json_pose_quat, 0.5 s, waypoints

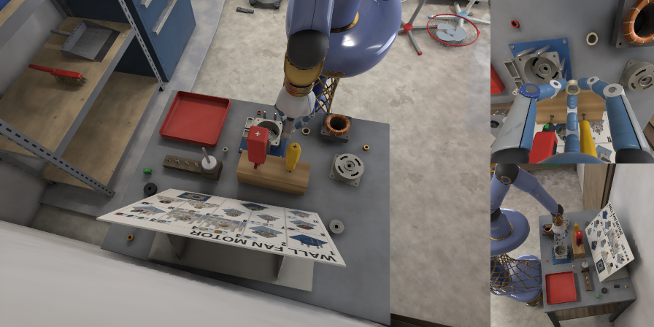R 426 -56 110, 1 0 -100, 58 81 0, 21, tips 0 -18 147, 16 9 147, -17 9 147. Base. Camera 823 -60 688, -41 -14 -90, -23 97 -5
{"arm": {"position": [0.426, -0.056, 0.110], "rotation": [0.003, 0.307, 0.952, 0.000], "gripper": 0.021, "thumb": [0.000, -0.018, 0.147], "index": [0.016, 0.009, 0.147], "middle": [-0.017, 0.009, 0.147]}, "base": [0.000, 0.000, 0.000]}

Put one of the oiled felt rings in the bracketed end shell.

{"arm": {"position": [0.418, -0.124, 0.079], "rotation": [0.001, 0.228, 0.974, -0.002], "gripper": 0.006, "thumb": [0.000, -0.016, 0.146], "index": [0.013, 0.008, 0.145], "middle": [-0.014, 0.008, 0.145]}}
